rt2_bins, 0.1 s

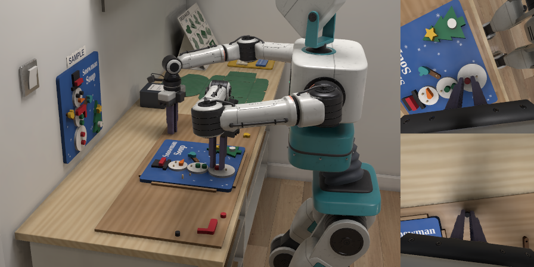R 580 -275 824, 0 0 -100, -31 -95 0, 13. L 362 27 846, 0 0 -100, -95 30 0, 21. Base. Camera 132 1714 1701, 15 -90 -40, -98 -17 1

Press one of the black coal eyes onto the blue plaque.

0 128 128 131 128 128 128 231 128 128 132 128 128 128 194 128 128 128
